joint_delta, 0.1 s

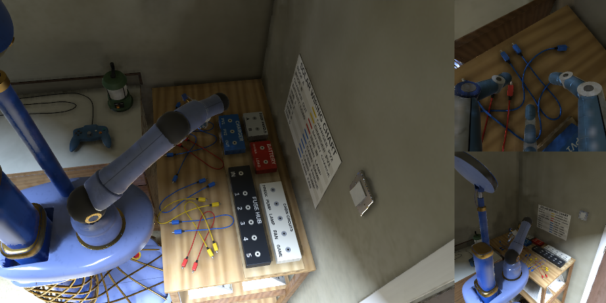R joints -22 56 28 77 16 55 3, 395 455 882, -42 42 -80, 86 48 -20, 64, tips 0 -40 147, 35 20 147, -35 20 147. Torso joints 531. Base. Camera 350 -536 2098, 12 55 -83, 99 -15 4

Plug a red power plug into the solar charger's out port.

R505508480503549525609501t500500500i500500500m500500500 B500500500
